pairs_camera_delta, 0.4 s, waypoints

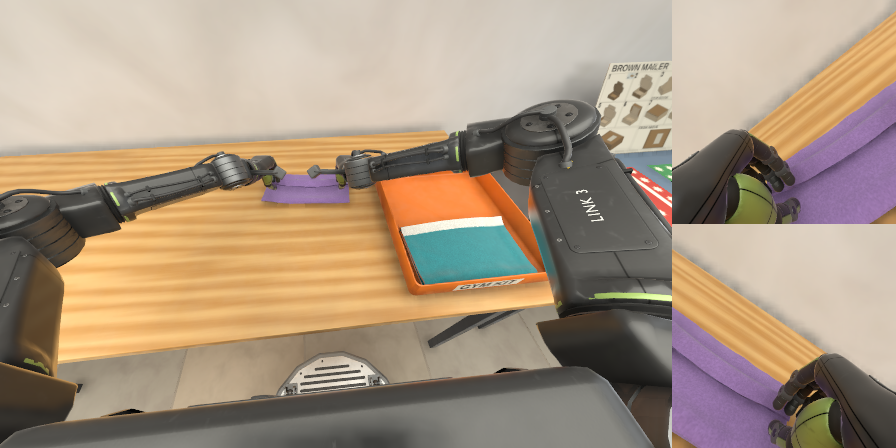R 14 -130 706, -10 41 91, -6 -91 40, 11, tips 16 35 123, 21 60 125, 4 63 125, -12 62 122, -27 63 109. L -192 -129 705, 9 40 91, -6 92 -40, 13, tips 15 -34 124, 21 -61 125, 4 -62 125, -13 -62 121, -28 -64 109. Base. Head -5 52. Camera 526, 0 -61 -79

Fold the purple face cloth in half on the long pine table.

R: position x=+0 y=+14 z=+16 grip=+4 thumb thumb_x=+0 thumb_y=-3 thumb_z=+1 index index_x=+0 index_y=+1 index_z=+0 middle middle_x=+0 middle_y=-1 middle_z=+1 ring ring_x=+0 ring_y=+0 ring_z=+0 | L: position x=+0 y=+15 z=+15 grip=+1 thumb thumb_x=+0 thumb_y=+1 thumb_z=+1 index index_x=+0 index_y=-1 index_z=+0 middle middle_x=+0 middle_y=+1 middle_z=+0 ring ring_x=+0 ring_y=+0 ring_z=+0 little little_x=+0 little_y=+0 little_z=+0 | base forward=+0 left=+0 turn_left=+0.0
